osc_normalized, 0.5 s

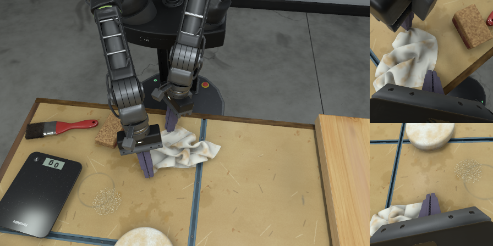R 736 40 902, 33 16 -93, 31 -95 -5, 2. L 575 77 901, 19 -16 -97, -78 -62 -5, 2. Camera 1075 187 1679, -55 -7 -83, -12 99 0

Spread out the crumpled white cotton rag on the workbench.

[0.015, -0.017, 0.328, 0.007, -0.032, -0.115, 0.96, 0.029, 0.033, 0.341, 0.146, 0.005, -0.023, 1.00]
